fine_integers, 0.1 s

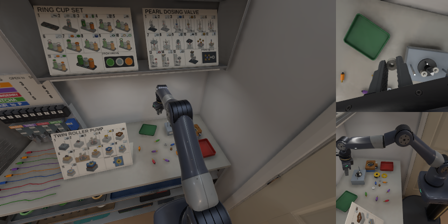R 738 58 203, 17 10 -98, 48 -88 -1, 18. Base. Camera 26 136 774, 77 -16 -62, -20 -98 0
73763,5828,20300,-29773,-7676,-2871,1762,0,0,0

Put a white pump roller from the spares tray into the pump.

73127,407,19546,-29481,-8566,-2832,980,1,-7,1
